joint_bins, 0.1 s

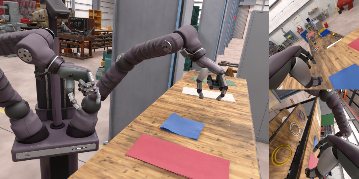R joints 5 22 59 83 -6 50 -81, 558 109 1293, 57 32 -75, -41 91 8, 37, tips 15 5 140, 15 78 141, 6 35 80, -9 32 70, -22 32 63. L joints 21 20 22 51 -51 70 36, 622 557 1319, 12 5 -99, -70 -70 -11, 26, tips 15 -12 140, 15 -72 141, 7 -35 80, -9 -32 70, -22 -32 63. Torso joints 505. Camera 1225 18 1575, -89 34 -32, 33 94 7

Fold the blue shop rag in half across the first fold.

128 128 128 128 128 128 128 82 128 128 128 128 128 128 128 128 128 128 128 128 128 128 128 139 118 129 135 149 121 123 59 128 128 128 128 128 128 128 128 128 128 128 128 128 128 128 128
